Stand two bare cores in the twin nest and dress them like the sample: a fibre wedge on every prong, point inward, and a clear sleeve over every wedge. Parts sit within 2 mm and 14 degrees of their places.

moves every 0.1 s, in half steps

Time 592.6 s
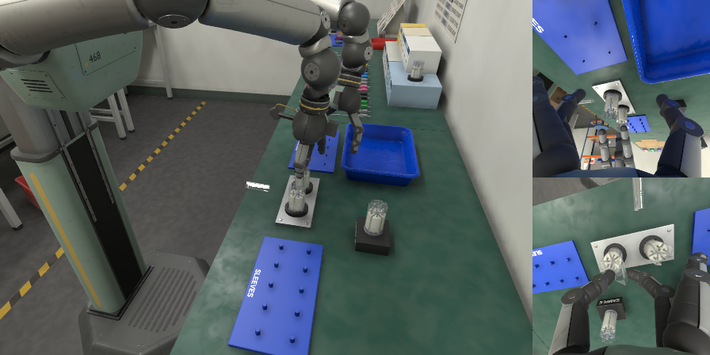C536 R520612414488599501537504593015t500482645i523596635m500515646r477594636e468514376 L544618453478593470580500440105t500562645i523398629m500439647r477398629e499528514

hold
hold
hold
hold
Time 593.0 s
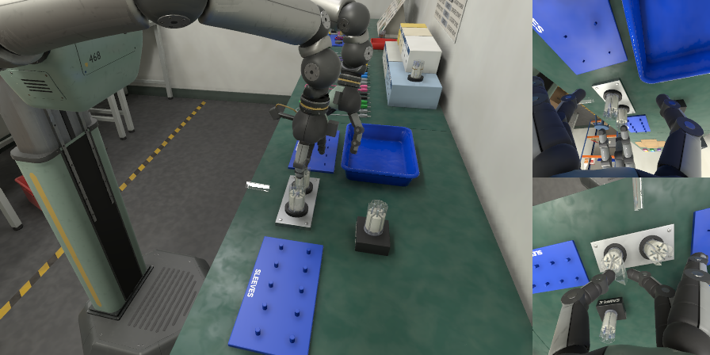C536 R520613414488599501537504593015t500482645i523596635m500515646r477594636e468514376 L544618453478593470580500440105t500562645i523398629m500439647r477398629e499528514

hold
hold
hold
R496496498
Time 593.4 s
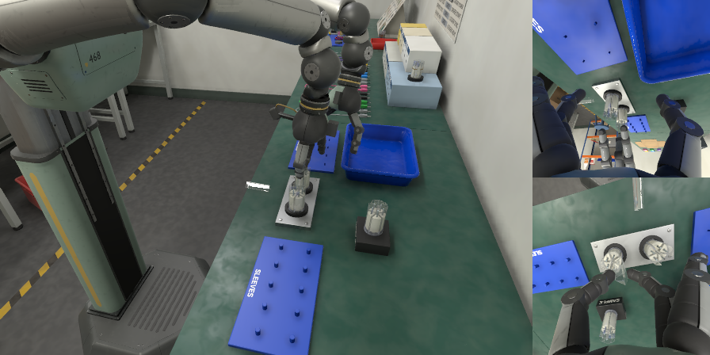C536 R520613414488599501537504593015t500482645i523596635m500515646r477594636e468514376 L544618453478593470580500440105t500562645i523398629m500439647r477398629e499528514

R496494498
R496494500
R496494500
R498492498
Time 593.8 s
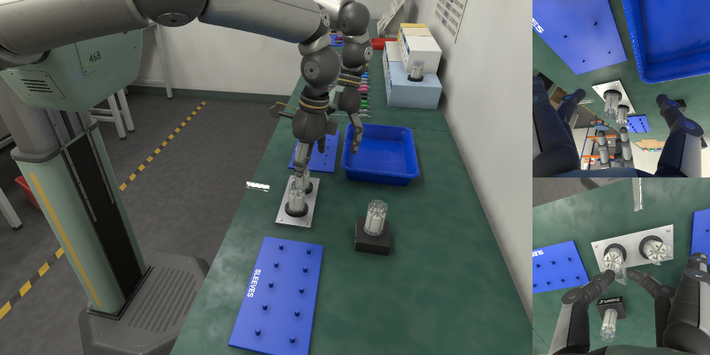C536 R520611414488599501537504593015t500482645i523596635m500515646r477594636e468514376 L544618453478593470580500440105t500562645i523398629m500439647r477398629e499528514

hold
hold
hold
hold
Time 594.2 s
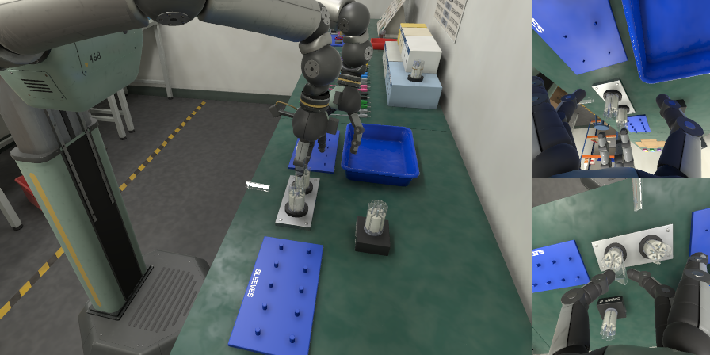C536 R520611414488599501537504593015t500482645i523596635m500515646r477594636e468513376 L544618453478593470580500440105t500562645i523398629m500439647r477398629e499528514

hold
hold
hold
hold
